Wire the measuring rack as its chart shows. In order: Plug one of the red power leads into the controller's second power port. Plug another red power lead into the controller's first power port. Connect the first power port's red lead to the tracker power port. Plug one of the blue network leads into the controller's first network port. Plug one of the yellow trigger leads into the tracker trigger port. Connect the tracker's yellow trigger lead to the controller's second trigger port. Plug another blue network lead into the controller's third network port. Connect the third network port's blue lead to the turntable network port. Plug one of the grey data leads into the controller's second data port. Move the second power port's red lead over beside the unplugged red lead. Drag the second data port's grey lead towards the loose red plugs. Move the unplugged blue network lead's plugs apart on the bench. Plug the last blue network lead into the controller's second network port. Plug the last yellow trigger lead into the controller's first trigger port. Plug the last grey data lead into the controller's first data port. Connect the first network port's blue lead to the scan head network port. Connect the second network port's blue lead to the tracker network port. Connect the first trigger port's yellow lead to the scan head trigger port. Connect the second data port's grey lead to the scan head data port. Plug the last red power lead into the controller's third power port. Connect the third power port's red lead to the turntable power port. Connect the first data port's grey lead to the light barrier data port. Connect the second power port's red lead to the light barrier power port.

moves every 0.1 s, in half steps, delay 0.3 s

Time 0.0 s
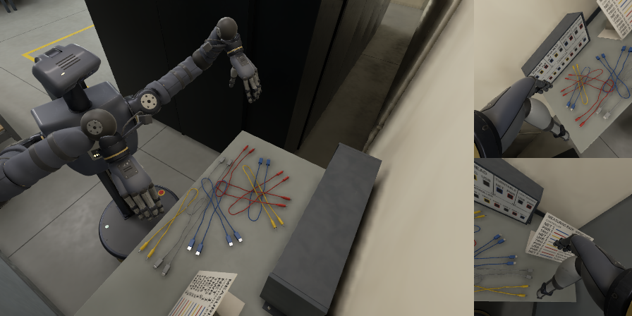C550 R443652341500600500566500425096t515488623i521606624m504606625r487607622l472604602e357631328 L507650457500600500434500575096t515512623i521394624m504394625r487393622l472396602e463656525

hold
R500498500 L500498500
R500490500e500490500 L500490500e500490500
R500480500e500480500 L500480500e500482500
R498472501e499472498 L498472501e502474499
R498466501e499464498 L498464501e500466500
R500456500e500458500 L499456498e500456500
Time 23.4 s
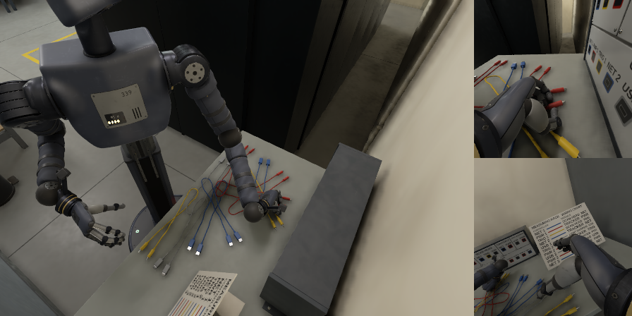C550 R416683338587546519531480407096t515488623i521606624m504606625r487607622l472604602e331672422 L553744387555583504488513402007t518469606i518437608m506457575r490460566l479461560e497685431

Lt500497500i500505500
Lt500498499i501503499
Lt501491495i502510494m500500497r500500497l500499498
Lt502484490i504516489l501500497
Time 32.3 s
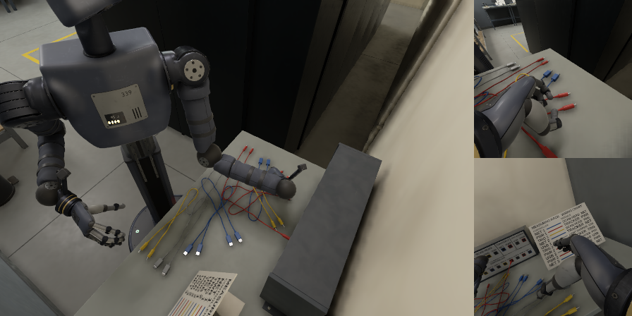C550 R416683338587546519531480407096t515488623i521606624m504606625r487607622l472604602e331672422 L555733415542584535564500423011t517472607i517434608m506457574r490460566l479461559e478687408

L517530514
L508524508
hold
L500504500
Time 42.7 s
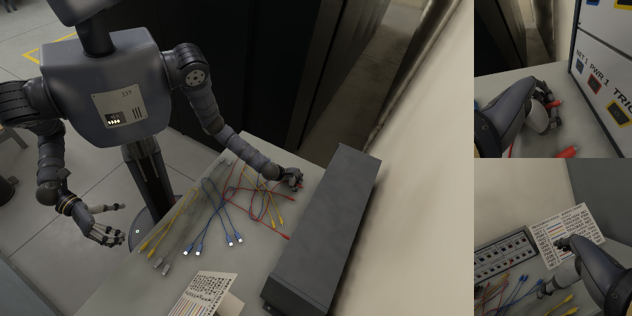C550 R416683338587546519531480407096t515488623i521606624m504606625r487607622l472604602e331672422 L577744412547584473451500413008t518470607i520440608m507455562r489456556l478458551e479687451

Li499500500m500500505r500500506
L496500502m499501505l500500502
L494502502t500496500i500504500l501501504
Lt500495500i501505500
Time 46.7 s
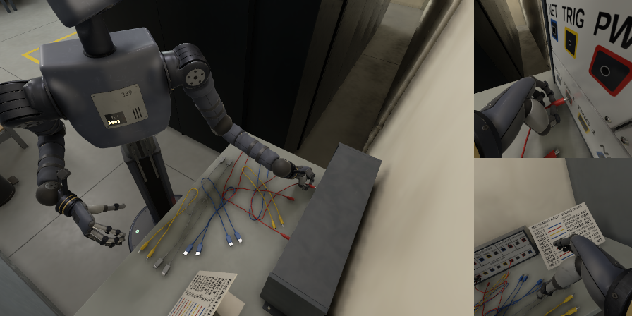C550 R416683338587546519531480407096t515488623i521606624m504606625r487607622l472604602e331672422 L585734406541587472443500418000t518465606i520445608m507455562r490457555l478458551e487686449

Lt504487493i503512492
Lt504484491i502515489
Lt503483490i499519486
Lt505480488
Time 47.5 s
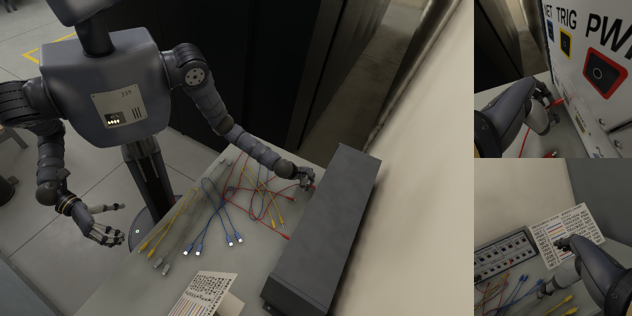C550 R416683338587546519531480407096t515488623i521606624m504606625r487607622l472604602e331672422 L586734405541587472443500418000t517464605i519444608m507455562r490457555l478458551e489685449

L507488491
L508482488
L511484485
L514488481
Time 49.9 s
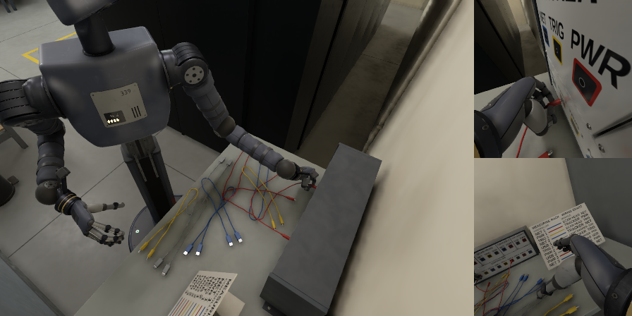C550 R416683339587546519531480407096t515488623i521606624m504606625r487607622l472604602e331672422 L587732404540588474445500417000t512462604i518443609m507455562r490457555l478458551e491685445

L521488472
hold
L520490474
L510490483
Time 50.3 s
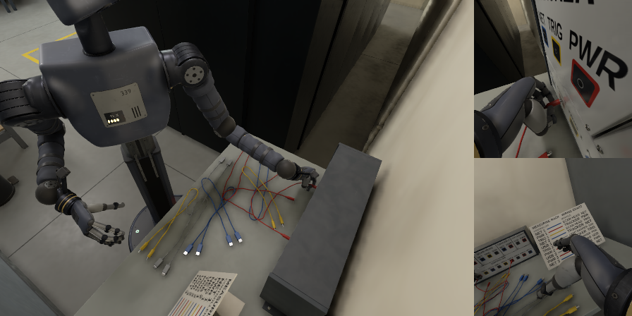C550 R416683339587546519531480407096t515488623i521606624m504606625r487607622l472604602e331672422 L587732404540588474445500417000t512462604i518443609m507455562r490457555l478458551e491685445

L499492492499502498500
L490496502e494498516
L482498510501500502500
L470502517
R496500502 L463504527
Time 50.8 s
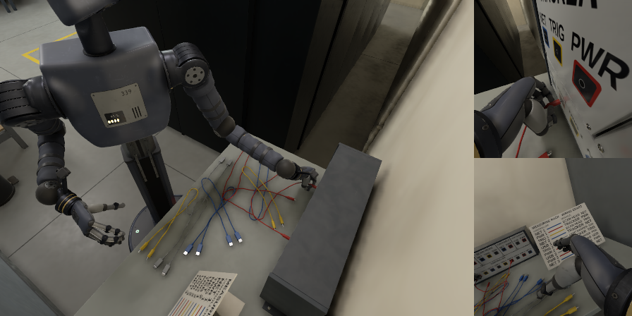C550 R416683339587546519531480407096t515488623i521606624m504606625r487607622l472604602e331672422 L587732404541587473444500417000t513463605i518443609m507455562r490457555l478458551e490686446

L470506526499502498500t505480486i505521484
L479508518498502496500t504484490i504518488m500500499
L489508509t503488493i503514491r499499499l500499499
L494504502t503491495i503511493
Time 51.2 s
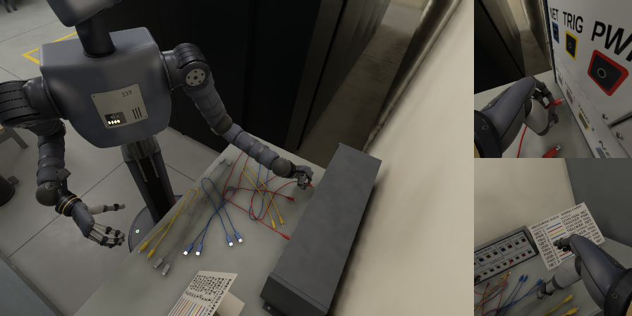C550 R416683338587546519531480407096t515488623i521606624m504606625r487607622l472604602e331672422 L582732407540588473444500417000t515463605i518444608m507455562r490457555l478458551e486686451

L497500499i502511493
L498498496m500500501r500501500l500501501
Lt503489494i494508496
hold
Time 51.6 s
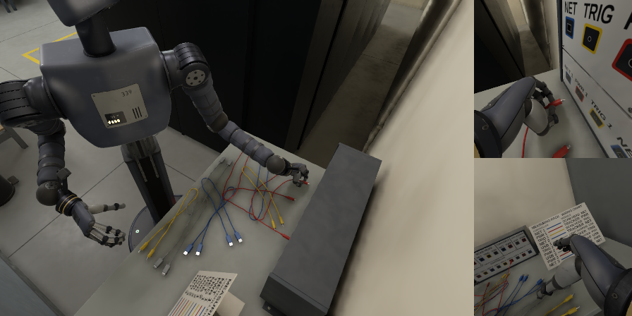C550 R416683338587546519531480407096t515488623i521606624m504606625r487607622l472604602e331672422 L579734410541587472444500417000t515464605i521444608m507455561r490456555l478457550e483686454

hold
Lt504489494i502511493l501500500
L497500497
L480500483
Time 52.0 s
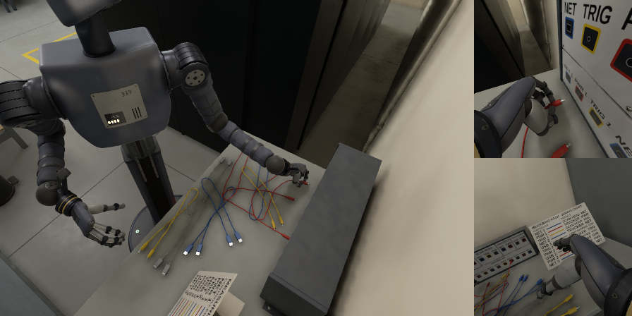C550 R416683338587546519531480407096t515488623i521606624m504606625r487607622l472604602e331672422 L579733409541587472444500417000t514464606i518444609m507455562r490457555l477458551e483686453

L462500466e481508491
L449500457e477510486
L452498458
L474500479
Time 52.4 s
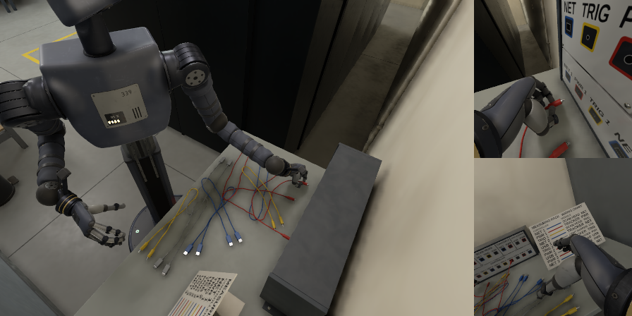C550 R416683338587546519531480407096t515488623i521606624m504606625r487607622l472604602e331672422 L577733408541587472444500417000t515464606i518444609m507455562r490457555l478458551e482686453

L500500504
L524500531
L541500546
L543500540
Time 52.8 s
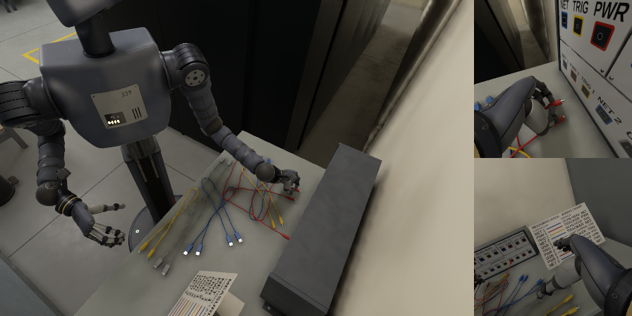C550 R416683338587546519531480407096t515488623i521606624m504606625r487607622l472604602e331672422 L568733400541587472444501417000t515464606i519444609m507455562r490457555l478458550e477688450

L536500524
L524500511
L512498503e514494507
Le508496508
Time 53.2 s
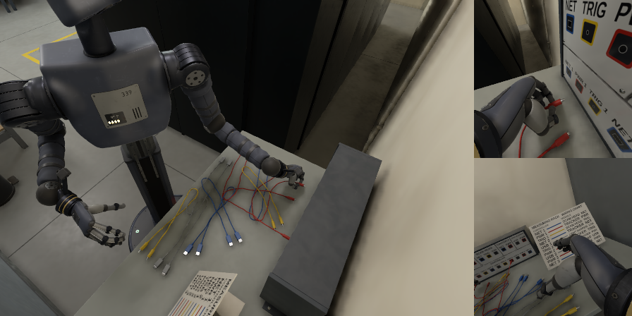C550 R416683338587546519531480407096t515488623i521606624m504606625r487607622l472604602e331672422 L575733408541587472444500417000t515464606i519444609m507455562r490457555l478458550e480687453

L501500502t502489493i502510494r500500501
hold
hold
hold
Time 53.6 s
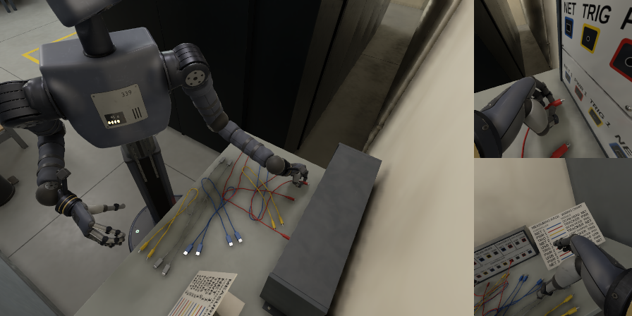C550 R416683338587546519531480407096t515488623i521606624m504606625r487607622l472604602e331672422 L579733409541587472444500417000t515464606i519444609m507455562r490457555l478458550e483686454

L515498489500498500500
L531496480500494500500
L533498480
L525500483
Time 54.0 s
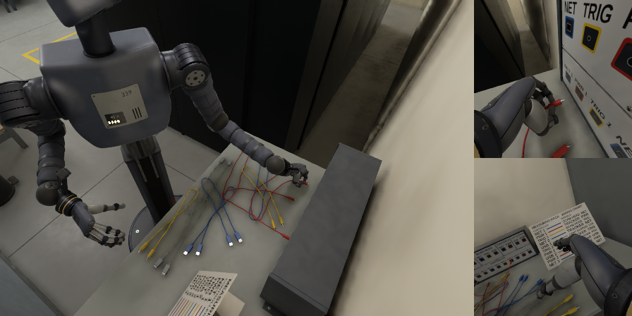C550 R416683338587546519531480407096t515488623i521606624m504606625r487607622l472604602e331672422 L579733409541587472444500417000t514464605i519444609m507455562r490457556l478458551e483686454

L517498488
L510498493
L509498496
L510498493
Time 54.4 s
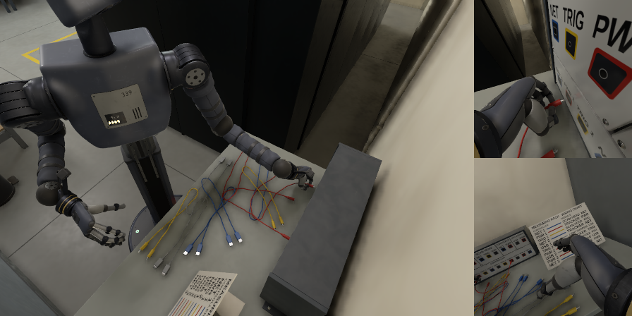C550 R416683338587546519531480407096t515488623i521606624m504606625r487607622l472604602e331672422 L585733405542587474446500416000t514464605i519444609m507455562r490457556l478458551e488686448

L508498494t503488493i502511494
Lt503486491i502514492
Lt504484489i502515490
Lt504482488i500517488
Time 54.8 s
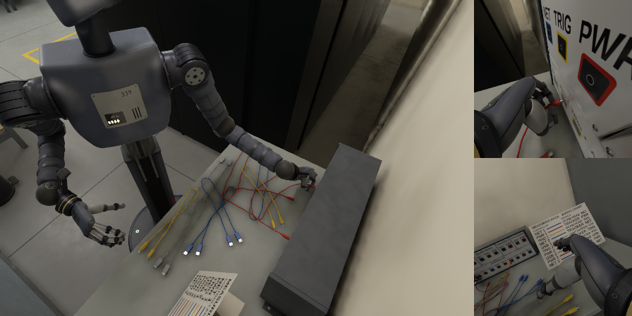C550 R416683338587546519531480407096t515488623i521606624m504606625r487607622l472604602e331672422 L587733405542587474446500416000t514464605i519444609m507455562r490457556l478458551e490686446

Lt506480486i503520486
L502498495t507478485i505522484
Lt507478484
hold
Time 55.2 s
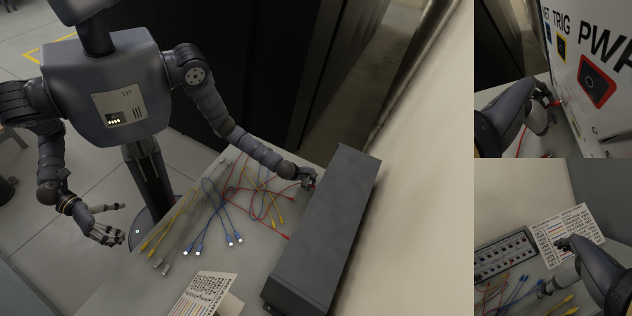C550 R416683338587546519531480407096t515488623i521606624m504606625r487607622l472604602e331672422 L587733405542587474446500416000t513464605i519444609m507455562r490457556l478458551e490686446

Li505522483
hold
hold
L505494491
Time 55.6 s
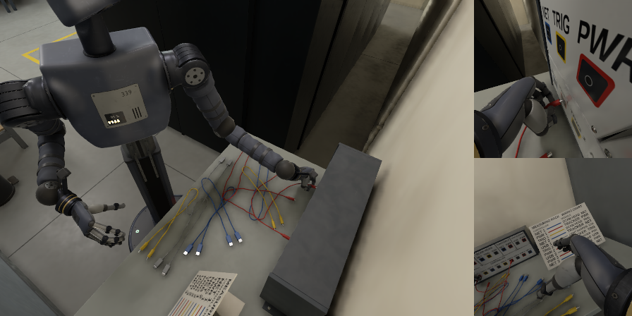C550 R416683338587546519531480407096t515488623i521606624m504606625r487607622l472604602e331672422 L587733405542587474446500416000t513463605i519444609m507455562r490457556l478458551e490686446

L505486487
L508482483
L511486480
L515488479
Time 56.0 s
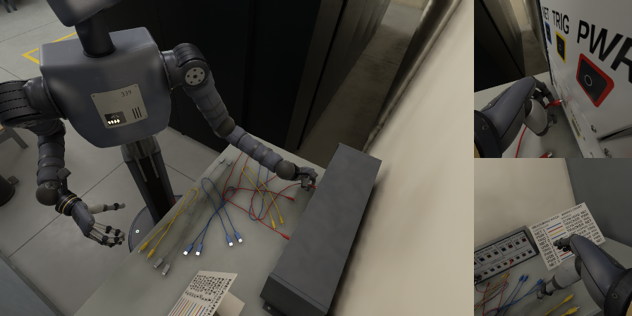C550 R416683338587546519531480407096t515488623i521606624m504606625r487607622l472604602e331672422 L587733404542587474446500416000t513463605i519444609m507455562r490457556l478458551e491686446

L516488476t509479486i506523482
L517488473
R502502495 L520488470
L519488468
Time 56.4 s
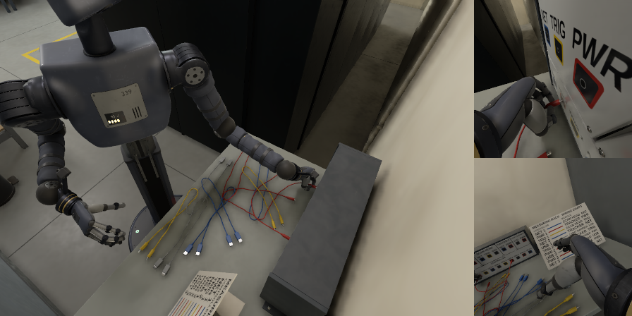C550 R416683339587546519531480407096t515488623i521606624m504606625r487607622l472604602e331672422 L587732404541587475447500415000t512463605i518443609m507455562r490457556l478458551e491686445

R501502493
hold
hold
L517488473
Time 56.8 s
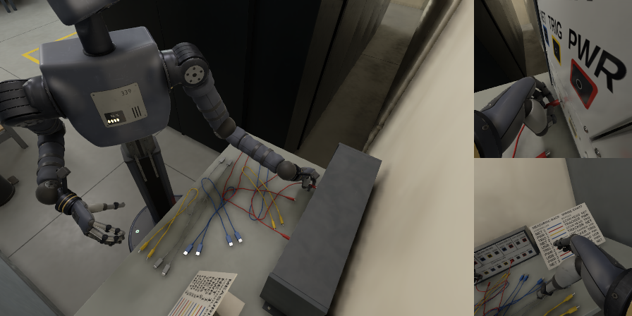C550 R416683339587546519531480407096t515488623i521606624m504606625r487607622l472604602e331672422 L587732403541587475447500415000t512462605i518443609m507455562r490457556l478458551e492686444

L512486477
L508486483
R504502494 L510488483
L515490479
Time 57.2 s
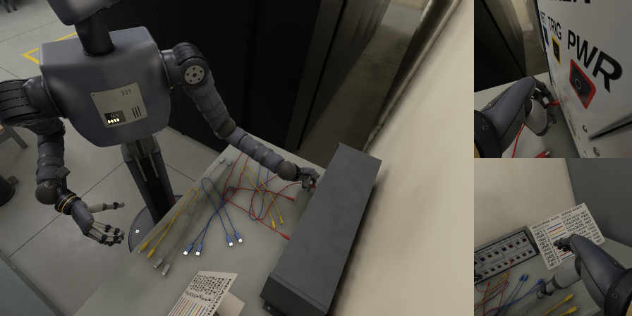C550 R416683339587546519531480407096t515488623i521606624m504606625r487607622l472604602e331672422 L587732403542587475448500415000t512462604i518443609m507455562r490457556l478458551e492686444

L519490472
L522488469
L524488470
L524490470
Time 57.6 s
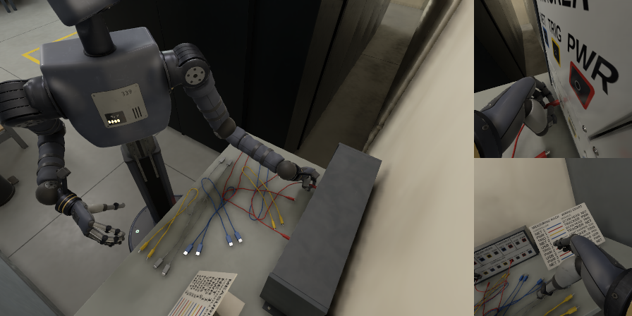C550 R416683339587546519531480407096t515488623i521606624m504606625r487607622l472604602e331672422 L587732403541587474447500415000t512463605i518443609m507455562r490457556l478458551e491686444

L521492472
L519494472
hold
hold
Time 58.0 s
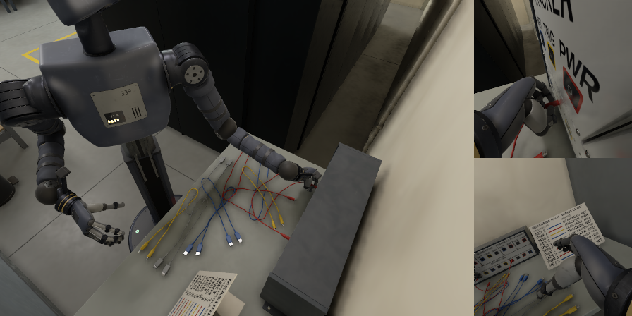C550 R416683339587546519531480407096t515488623i521606624m504606625r487607622l472604602e331672422 L589731402542587475447500415000t513463604i518443609m507455562r490457556l478458551e493686443

hold
L503496492499502498500t504489494i503514492e502498510
L490498507500502500500t501500500i500501500
L489500509t499501500i500499500
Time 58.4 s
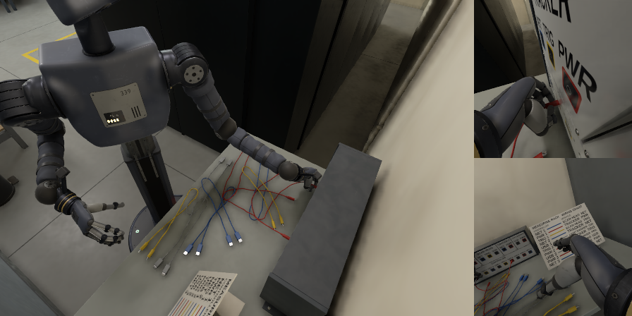C550 R415683339587546519531480407096t515488623i521606624m504606625r487607622l472604602e331672422 L589731402542587475448500415000t513463604i518443609m507455562r490457556l478458551e493686442

Lt499503500i500497500
R498500501 L493500505t499504501i500497499
Lt500507501i499492499m500501503r500501502l500501501
Lt502505501i499493499m500502507r500500504l501503503
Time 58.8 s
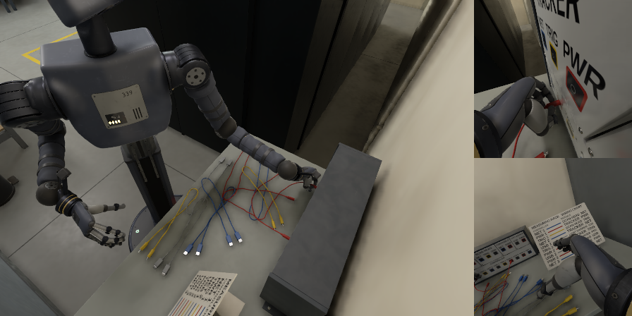C550 R416683338587546519531480407096t515488623i521606624m504606625r487607622l472604602e331672422 L588731403542587474447501415001t514464605i518441610m507455562r490457556l478458551e492685445

Lt503503500i499496499m500502507r500501504l500501504
R500500500 Lt503501500i500500499m500501507r500503504l501501503
L499500498t502501500m500500505r500502504l501501506
L498500496t502501501r500502504
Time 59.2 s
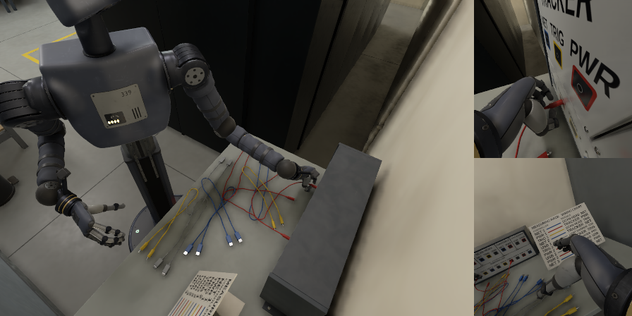C550 R416683338587546519531480407096t515488623i521606624m504606625r487607622l472604602e331672422 L587731404541587474447500415010t513470606i517434609m507456565r490458558l478459552e491685446

Lm500499502r500500502
Lr500500502
hold
L493486505500498500500r500500502
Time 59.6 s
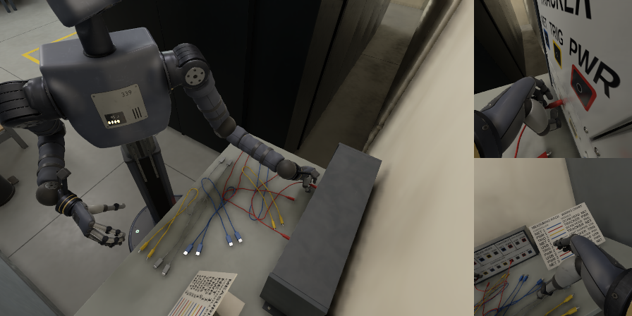C550 R416683338587546519531480407096t515488623i521606624m504606625r487607622l472604602e331672422 L587731404541587474447501415011t516472606i517434608m507457573r490460563l479461558e491686446

L481462512
L458448520500486500500
L437450527500466500500
L426458529500452500500e458514479
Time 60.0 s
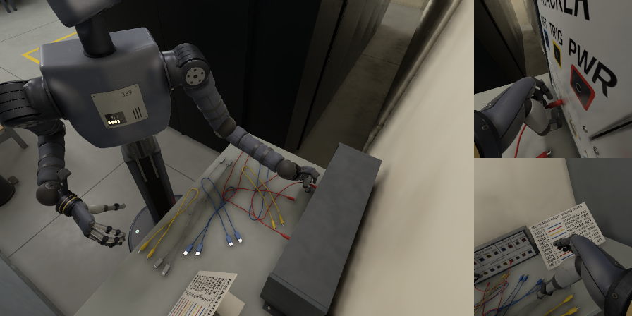C550 R416683338587546519531480407096t515488623i521606624m504606625r487607622l472604602e331672422 L587731404541587475447501415012t517472607i517434608m507456574r490460565l479461559e491686446

L424462530500448500500
L428466531501446502500
L435468530502444504500
L446468527502444504500
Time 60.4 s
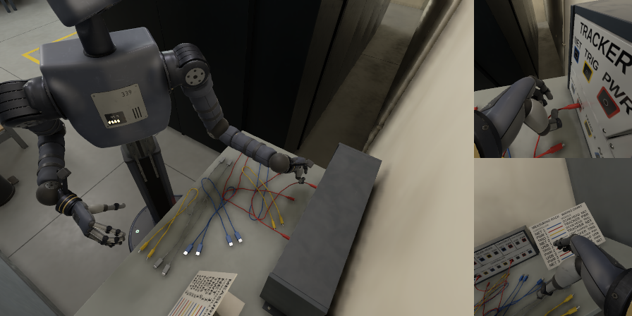C550 R416683338587546519531480407096t515488623i521606624m504606625r487607622l472604602e331672422 L575719410546587484466500406012t517472607i517434608m507456574r490460566l479461559e483688445

L462472527501446506500e498504438
L474490526499446507500e491502417
L480522524500446504500e489498413
L478558520503450501500e487496434
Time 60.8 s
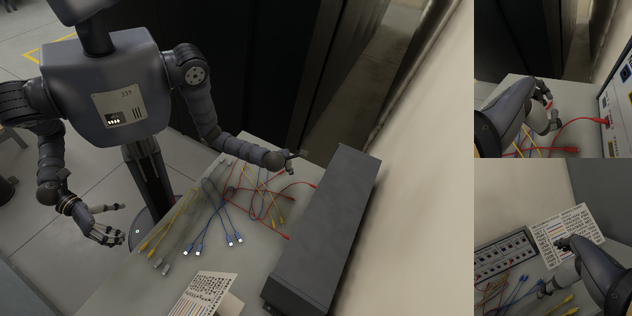C550 R416683338587546519531480407096t515488623i521606624m504606625r487607622l472604602e331672422 L562713416548588500501500400012t517472607i517434608m507456574r490460566l479461559e477690436

L474588515505456496500e482496458
L474592511505466491500e483498475
L479574507504478494500e491500493
L484546504503488497500e500502504
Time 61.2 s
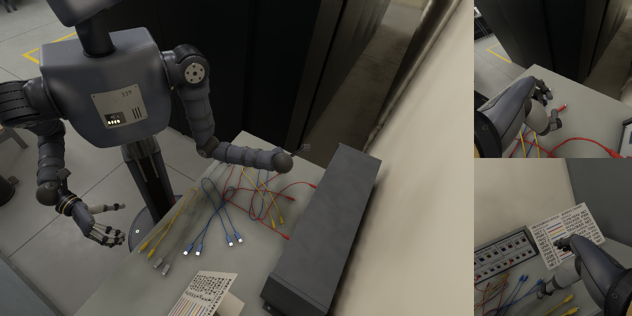C550 R416683338587546519531480407096t515488623i521606624m504606625r487607622l472604602e331672422 L556714422541590517539500408012t517472607i517434608m507456574r490460566l479461559e475690421

L493522503501494497500
L498510501
hold
hold
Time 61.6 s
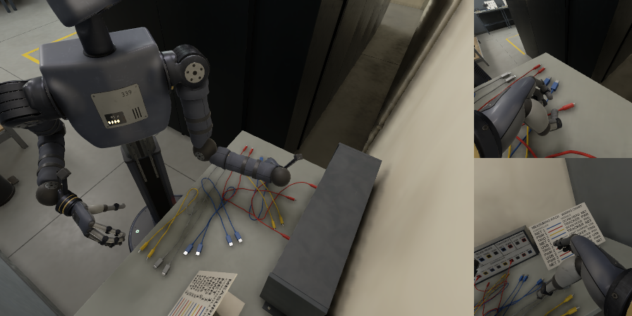C550 R416683338587546519531480407096t515488623i521606624m504606625r487607622l472604602e331672422 L551732425540587530559501419012t517472607i517434608m507456574r490460566l479461559e473690418

hold
hold
hold
L499498503
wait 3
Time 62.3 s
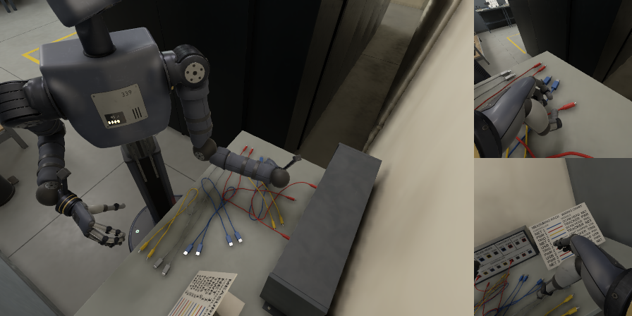C550 R416683338587546519531480407096t515488623i521606624m504606625r487607622l472604602e331672422 L551733425540587530560500420012t517472607i517434608m507456574r490460566l479461559e473690418

L514516512500498500500
L526532521500496500500
R500500500 L531540526500496500500
L526538521500496500500
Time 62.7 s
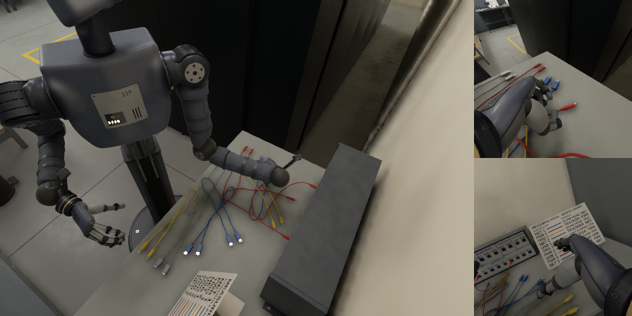C550 R416683338587546519531480407096t515488623i521606624m504606625r487607622l472604602e331672422 L551734426540587530560500420012t517472607i517434608m507456574r490460566l479461559e473690418

L517532514
L508524508
L502512504
hold
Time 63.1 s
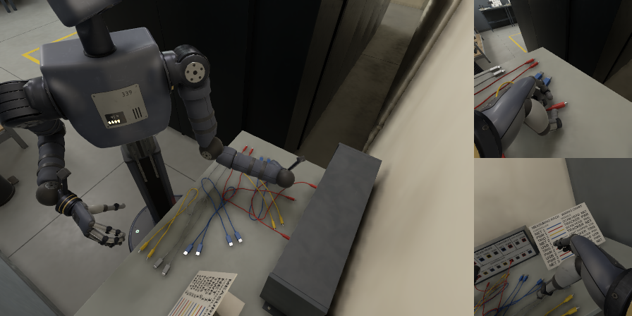C550 R416683338587546519531480407096t515488623i521606624m504606625r487607622l472604602e331672422 L556741430539587531562501422012t517472607i517434608m507456574r490460566l479461559e479689419

L500500500
Lt500495500i501505500
hold
Li501505500
Li500505500
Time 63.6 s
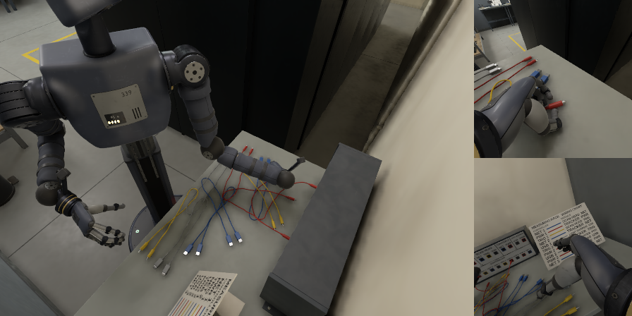C550 R416683338587546519531480407096t515488623i521606624m504606625r487607622l472604602e331672422 L557744431539587531562500422012t517472607i517434608m507456574r490460566l479461559e480689419

Lt500499500i500505500
Lt500498500i500505500
Lt500497500i501505500
Lt500496497i501505497r500499499
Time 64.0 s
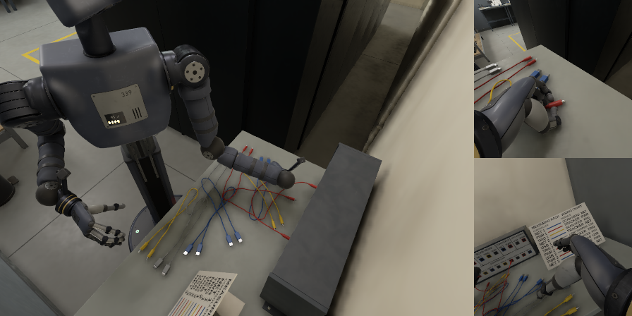C550 R416683338587546519531480407096t515488623i521606624m504606625r487607622l472604602e331672422 L557744431539587531562500422004t517467607i518440608m507456574r490460566l479461559e480689419

Lt502486492i503514491m500500498r500500498l500499498
Lt503477485i505521484m500500497r500500497l501500497
Lt503476484i505522483m500500497r500500497l501500497
Lt503477485i505521484m500500497r500500497l501500497
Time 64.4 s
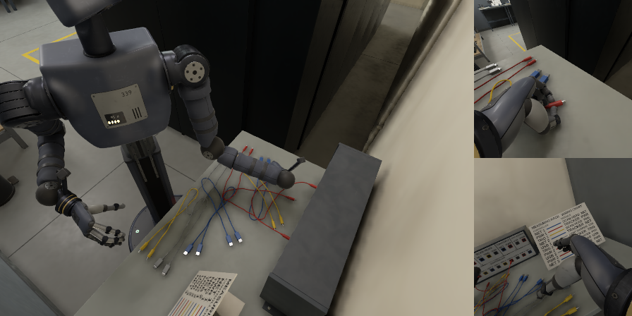C550 R416683338587546519531480407096t515488623i521606624m504606625r487607622l472604602e331672422 L557744431539587531562500422001t517466607i519444609m507456574r490460566l479461559e480689419

Lt502482489i504518488m500500497r500500497
Lt501486492i503514491m500500497r500500497l500500498
Lt501489494i502512493m500500497r500500497l500500498
L500484500500502500500m500500497l500500498
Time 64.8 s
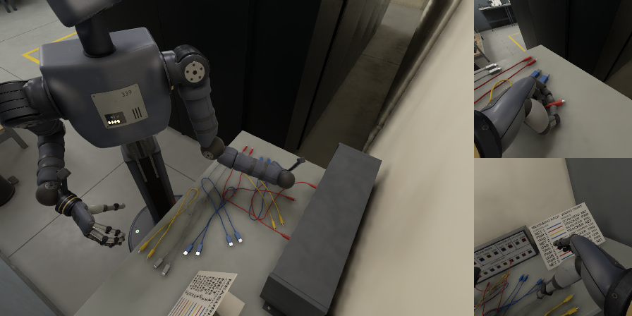C550 R416683338587546519531480407096t515488623i521606624m504606625r487607622l472604602e331672422 L557744431539587531562500422000t518465606i519444608m507456570r490460562l479461556e480689419

L500456500500504500500m500500497r500499497l500499498
L500426500501514497500
L499400498502530495500t503487492i498513492m500500497l500499499e464508539
L499396494502544495500t503484490i498515490m500499498r499499499l500499499e462508553
